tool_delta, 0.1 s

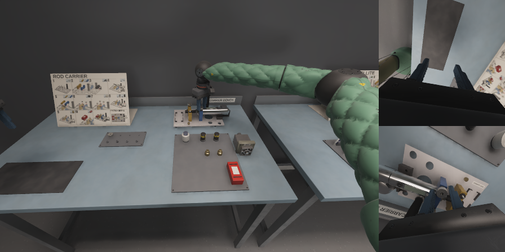R 71 439 735, 0 100 0, -76 0 -64, 33. L -634 325 377, 0 100 0, -6 0 100, 62. Base. Head 0 38. Camera 540, 0 62 79, 100 0 0

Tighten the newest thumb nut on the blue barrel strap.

R500500499500500532471 L500500500 B500500500
